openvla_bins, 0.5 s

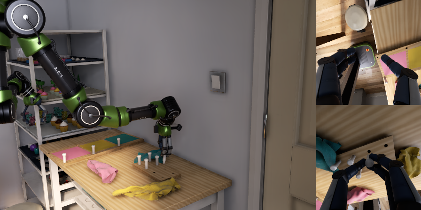R 29 217 1405, 2 98 21, 37 18 -91, 0, tips 0 -11 144, 12 10 146, -12 2 144. L -663 83 1683, 2 98 21, 96 -8 27, 60, tips 0 39 145, 12 -38 146, -12 -37 146. Base. Camera 1383, -3 -98 -21

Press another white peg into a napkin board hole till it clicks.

128 116 125 128 128 128 0 128 127 128 128 130 129 128 128 129 128 128 128 128 128 128 121 128 128 128 128 128 128 128 128 128 128 128 128
